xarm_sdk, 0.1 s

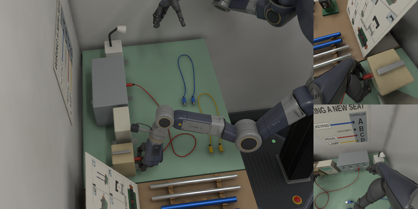R 517 -259 321, 5 61 -79, 88 -41 -26, 96, tips 15 -12 123, 21 106 124, 4 106 125, -13 107 122, -28 104 102. L 702 175 42, 43 -39 -81, -1 -91 43, 1, tips 18 -34 106, 18 -57 108, 7 -44 67, -10 -40 60, -21 -39 54. Base. Camera 718 954 1306, -7 -63 -77, -99 14 -2
right.set_servo_cartesian([517.2, -258.7, 320.5, -162.0, -33.5, 54.9])
right.set_gripper_position(850)
right.move_thumb(15.0, -12.0, 123.1)
right.move_index(21.1, 105.7, 124.2)
right.move_middle(4.0, 106.2, 125.3)
right.move_ring(-12.5, 106.7, 121.6)
right.move_little(-28.1, 104.4, 102.2)
left.set_servo_cartesian([702.0, 175.0, 41.9, 152.4, -23.2, 11.0])
left.set_gripper_position(7)
left.move_thumb(18.0, -34.3, 105.8)
left.move_index(18.4, -56.8, 108.2)
left.move_middle(6.7, -43.5, 66.6)
left.move_ring(-9.7, -40.0, 59.6)
left.move_little(-21.0, -39.4, 54.2)
base.move(0.0, 0.0, 0.0)

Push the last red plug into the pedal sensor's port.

right.set_servo_cartesian([517.1, -258.8, 320.4, -161.9, -33.5, 54.8])
right.move_thumb(14.9, -11.9, 123.1)
left.set_servo_cartesian([705.8, 174.4, 42.4, 152.4, -23.3, 11.0])
left.set_gripper_position(0)
left.move_thumb(19.0, -42.6, 101.4)
left.move_index(20.5, -46.5, 102.8)
left.move_middle(6.7, -43.5, 63.6)
left.move_ring(-9.7, -40.6, 57.8)
left.move_little(-20.9, -39.9, 52.9)
base.move(0.1, -0.1, 0.0)
